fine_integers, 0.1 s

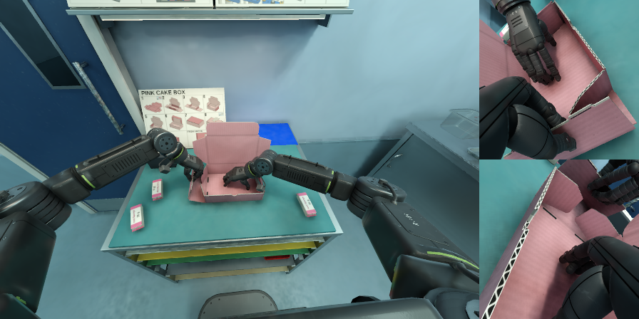R 516 -27 890, 9 3 -100, 26 96 5, 81, tips 15 -9 103, 18 89 104, 2 82 103, -10 90 102, -24 88 86. L 520 138 955, -4 22 -98, -17 96 22, 0, tips 13 -27 105, 17 -36 103, 3 -40 104, -11 -42 102, -22 -44 92. Base. Head -5 46. Camera 131 -4 1453, 69 -6 -72, -9 -100 0
51641,-2666,88950,3996,30257,669,8060,1457,-878,10264,1752,8882,10430,246,8166,10331,-1033,9011,10222,-2358,8814,8558,51962,13759,95461,2678,-30934,-3477,0,1251,-2681,10484,1746,-3593,10324,328,-4007,10376,-1105,-4194,10186,-2238,-4362,9241,0,0,0,-886,8038

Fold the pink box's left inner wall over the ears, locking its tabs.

51401,-2930,87267,3990,30478,56,7925,1590,-651,10309,1747,8992,10361,408,8162,10787,-1080,8931,10212,-2364,8795,8611,52252,11355,96626,2938,-30608,-5344,47,1856,-6820,7977,1442,-1712,9128,422,-3336,9902,-994,-3724,10002,-2249,-3957,9138,3,-6,0,-917,8029
